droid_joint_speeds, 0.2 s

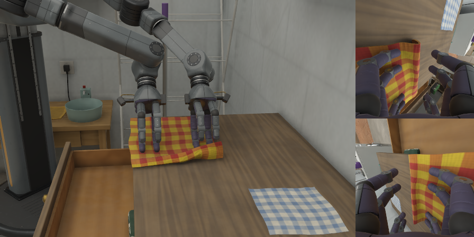R joints 81 10 -112 56 -131 74 109, 789 -121 827, 49 -49 -72, -50 51 -70, 72, tips 22 -48 176, 22 43 175, -22 44 175, -22 -47 176. L joints 66 6 -96 18 -47 33 -62, 908 -2 827, 49 -49 -72, 50 -51 70, 72, tips 22 48 176, 22 -43 176, -22 -43 176, -22 47 176. Torso joints 689. Camera 1467 -866 1314, -57 73 -38, 79 62 1

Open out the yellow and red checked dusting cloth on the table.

[-0.02, -0.01, 0.00, -0.03, -0.01, -0.02, 0.00, 0.50, 0.000, 0.000, 0.000, 0.000, 0.000, 0.000, 0.000, 0.000, 0.000, 0.000, 0.005, 0.001, -0.02, -0.06, 0.02, -0.10, 0.03, 0.03, -0.06, 0.50, 0.000, -0.005, -0.001, 0.000, -0.007, -0.003, 0.000, 0.000, 0.000, 0.000, 0.000, 0.000, -0.001]
